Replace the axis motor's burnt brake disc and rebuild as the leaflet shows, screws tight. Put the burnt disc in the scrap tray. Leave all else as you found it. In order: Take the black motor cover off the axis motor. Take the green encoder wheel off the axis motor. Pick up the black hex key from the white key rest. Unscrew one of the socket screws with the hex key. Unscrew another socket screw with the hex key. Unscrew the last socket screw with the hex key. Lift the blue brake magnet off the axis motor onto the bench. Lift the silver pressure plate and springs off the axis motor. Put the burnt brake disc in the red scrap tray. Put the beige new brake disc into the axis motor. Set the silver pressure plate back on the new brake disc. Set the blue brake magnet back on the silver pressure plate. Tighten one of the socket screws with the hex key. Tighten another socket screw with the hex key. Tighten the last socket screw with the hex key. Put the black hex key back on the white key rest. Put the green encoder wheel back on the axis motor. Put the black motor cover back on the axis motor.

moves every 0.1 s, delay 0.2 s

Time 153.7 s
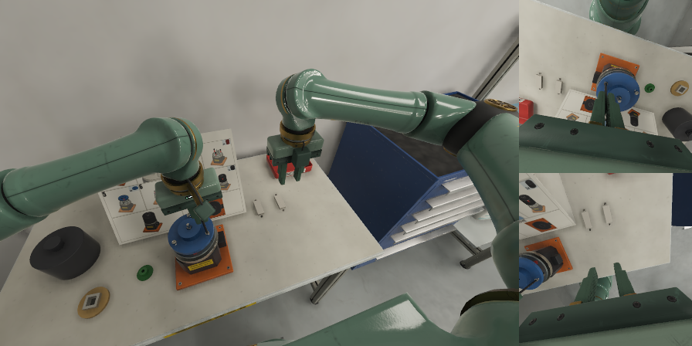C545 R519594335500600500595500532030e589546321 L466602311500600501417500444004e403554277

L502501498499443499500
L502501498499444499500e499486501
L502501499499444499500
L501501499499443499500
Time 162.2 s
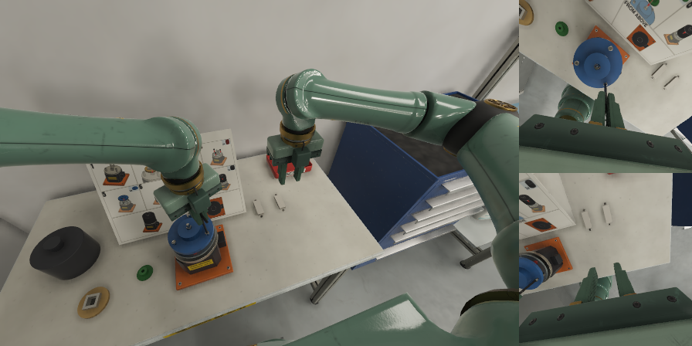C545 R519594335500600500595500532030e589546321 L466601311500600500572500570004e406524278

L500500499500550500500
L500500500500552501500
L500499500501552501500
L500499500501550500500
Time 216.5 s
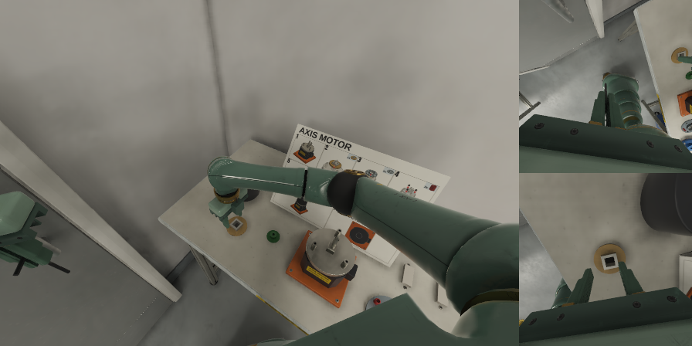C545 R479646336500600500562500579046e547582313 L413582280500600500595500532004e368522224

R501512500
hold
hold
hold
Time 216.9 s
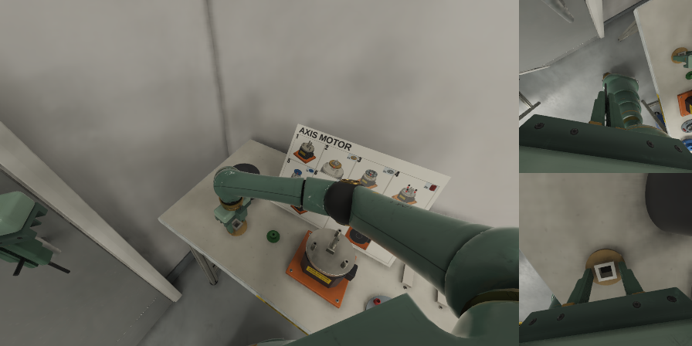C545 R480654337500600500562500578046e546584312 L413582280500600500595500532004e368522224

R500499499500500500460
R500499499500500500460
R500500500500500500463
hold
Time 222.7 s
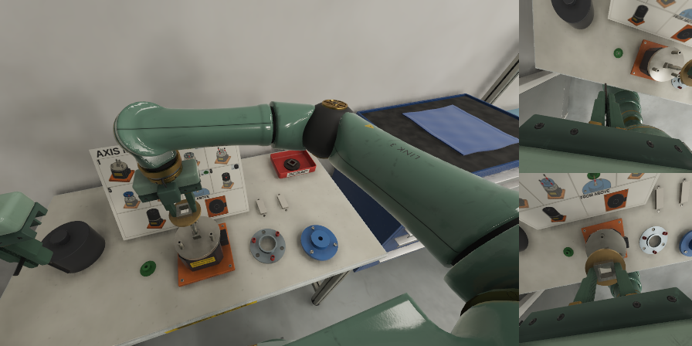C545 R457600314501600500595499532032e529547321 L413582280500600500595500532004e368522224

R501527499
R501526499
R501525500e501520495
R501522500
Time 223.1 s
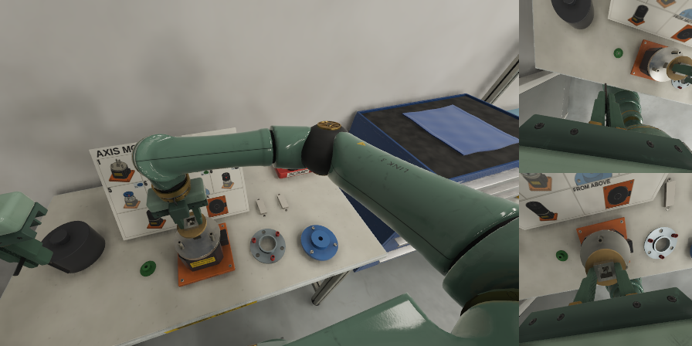C545 R458615314500600500595500532032e529558320 L413582280500600500595500532004e368522224

R500513500
hold
R500500499
hold
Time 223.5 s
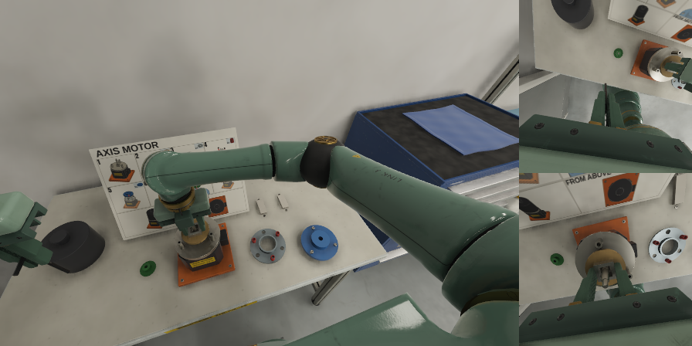C545 R457621314500600500595500532032e530563318 L413582280500600500595500532004e368522224

hold
hold
R501499500
R502499500
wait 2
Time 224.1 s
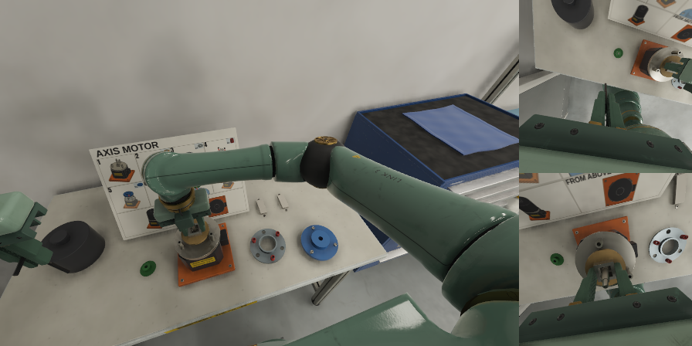C545 R458621314500600500595500532032e530563318 L413582280500600500595500532004e368522224

hold
R500501500
R500503500
R500504499
R500505499
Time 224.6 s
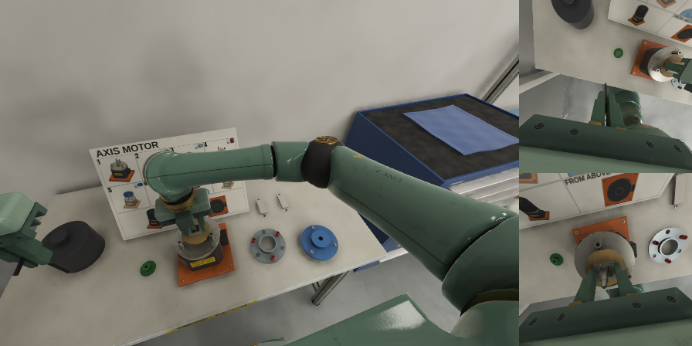C545 R458621314500600500595500532032e530563318 L413582280500600500595500532004e368522224

R500506500
R501498500
hold
hold
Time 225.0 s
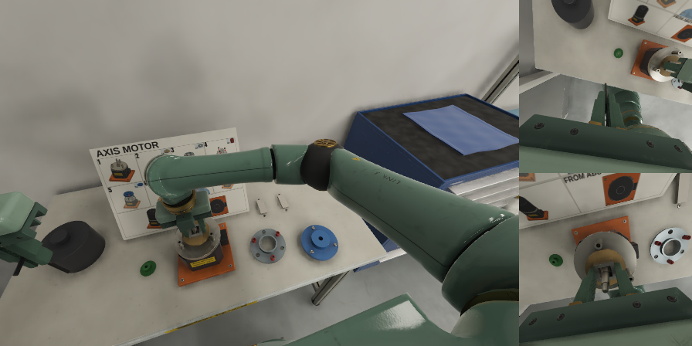C545 R458623314500600500595500532032e530564318 L413582280500600500595500532004e368522224

hold
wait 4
R501500500500501500500
R501502500
R500505500
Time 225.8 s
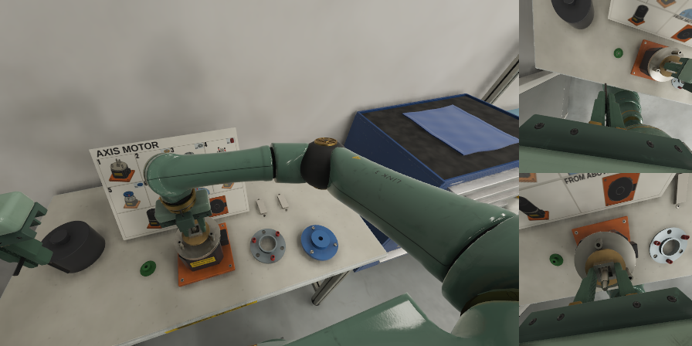C545 R458622314500600500595500532032e530563318 L413582280500600500595500532004e368522224

R501507500
R501505500
R501505500
R501505499
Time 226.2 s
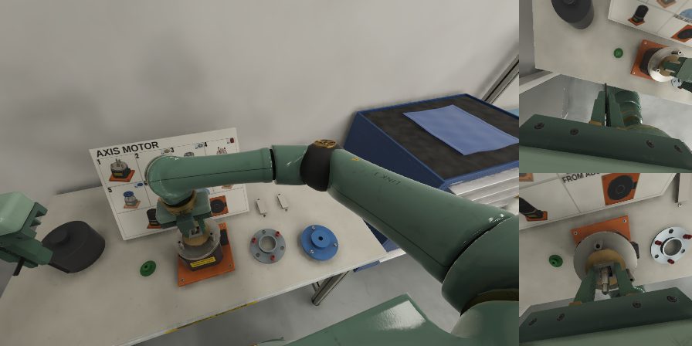C545 R458623314500600500595500531032e530564318 L413582280500600500595500532004e368522224

R501506499
R501505500
hold
R501499500
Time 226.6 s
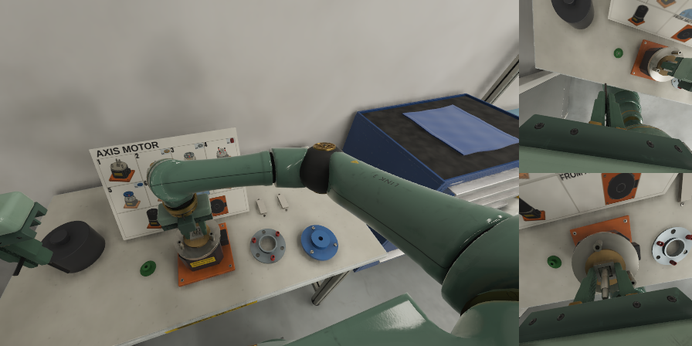C545 R458626314500600500595500531032e530566317 L413582280500600500595500532004e368522224

hold
hold
hold
hold
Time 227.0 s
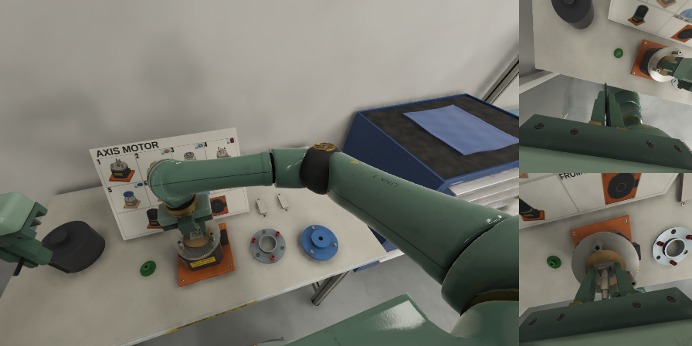C545 R458626314500600500595500531032e530566317 L413582280500600500595500532004e368522224

hold
R501500500500500500514
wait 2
R500499499
R500489499
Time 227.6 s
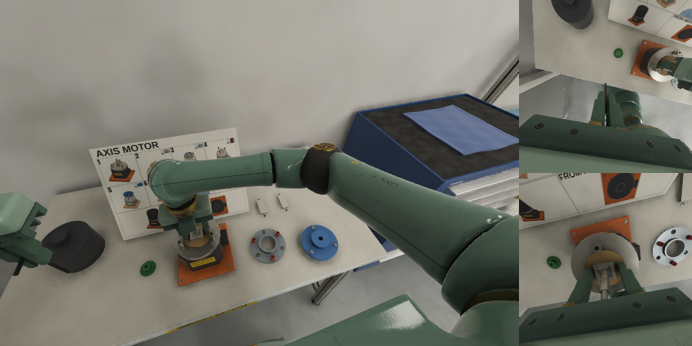C545 R458626314500600500595500531046e530566317 L413582280500600500595500532004e368522224

R500473499
R501457500
R502448500
R514455501500500500506
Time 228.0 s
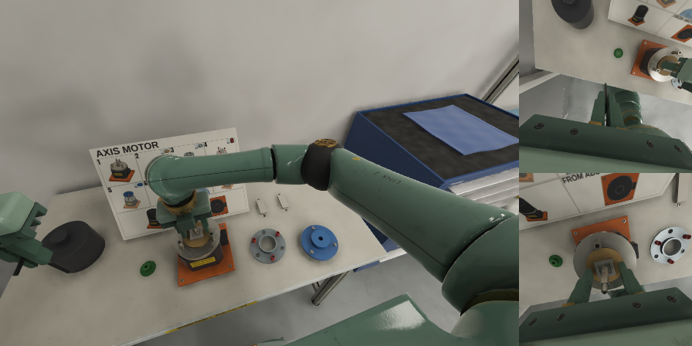C545 R458621314500600500595500531046e530563318 L413582280500600500595500532004e368522224

R535473503
R551488506499500499505e549493514
R558496507e554500510
R559502506499500499507
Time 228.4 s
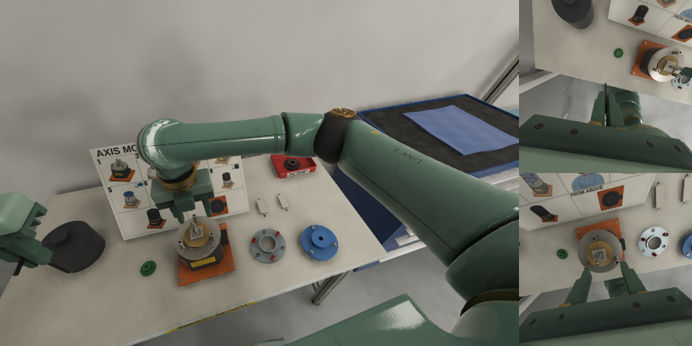C545 R467604315499600501595501531057e542551325 L413582280501600500595499532004e368522224

R558506505
R554514505499500499506
R550525506
R542538504e541528487
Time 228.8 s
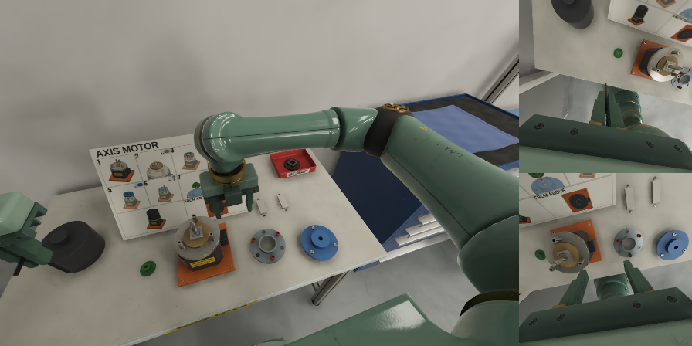C545 R490605318499600500595501532070e565553326 L413582280500600500595500532004e368522224

R531547503e530534484
R520552501
R512555501
R506552500
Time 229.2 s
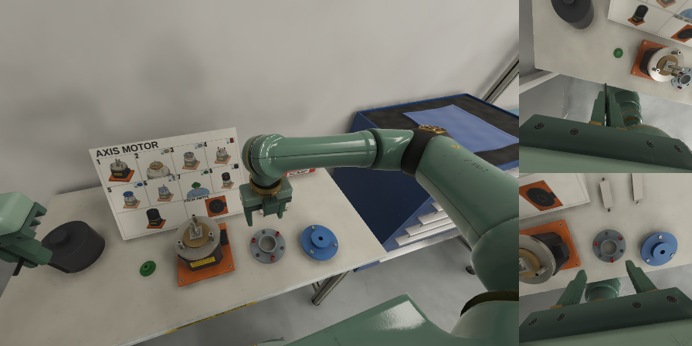C545 R505621320500600499595501531070e578565320 L413582280500600500595500532004e368522224

R502544500501499500500
R500529499
R500513499
hold
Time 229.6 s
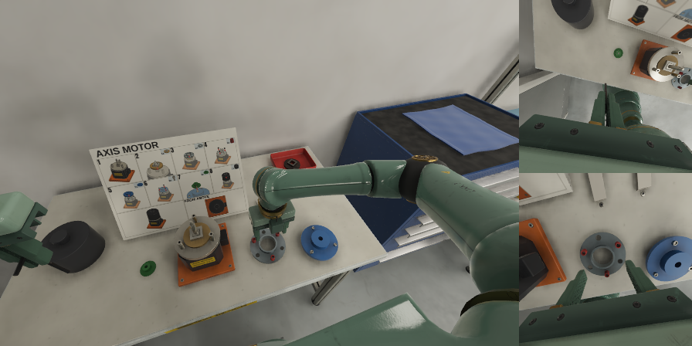C545 R508639320500600499595500532070e579574316 L413582280500600500595500532004e368522224

hold
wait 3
R499500500
hold
hold
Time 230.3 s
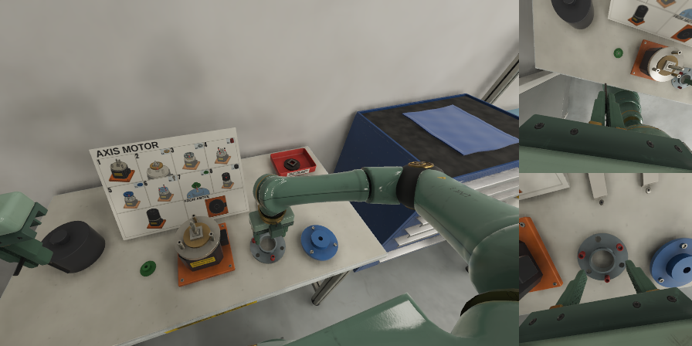C545 R508643320500600500595500532070e579575315 L413582280500600500595500532004e368522224

hold
R498513499500501500500
R496526499500502500500
R496529499
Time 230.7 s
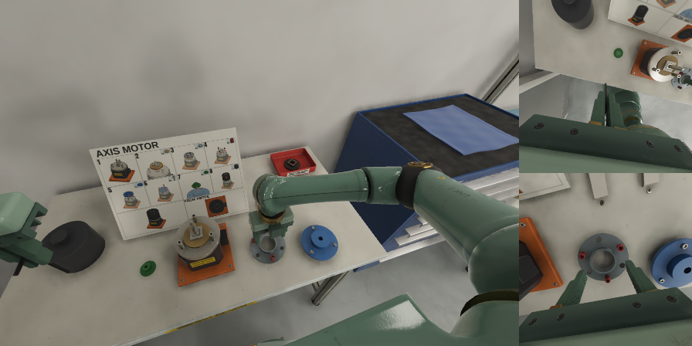C545 R507643320500600500595500532070e579575315 L413582280500600500595500532004e368522224

R499521500
R500511499
R500504499
hold
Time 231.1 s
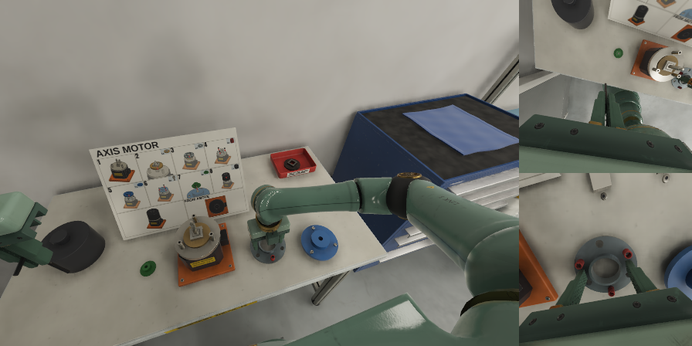C545 R506654320500600500595500530070e576581313 L413582280500600500595500532004e368522224

hold
R501500500500500500460
R501500500500500500460
R500499500500500500460
R500499500500500500490
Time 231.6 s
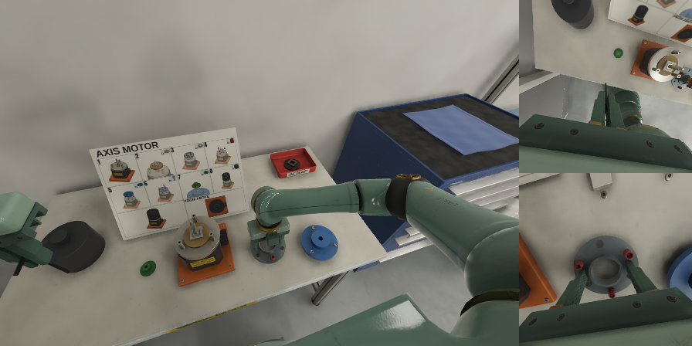C545 R506654320500600500595500530057e576581313 L413582280500600500595500532004e368522224

R500499500500500500490
R500499500500500500490
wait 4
R500483499
R500465499
R499451500
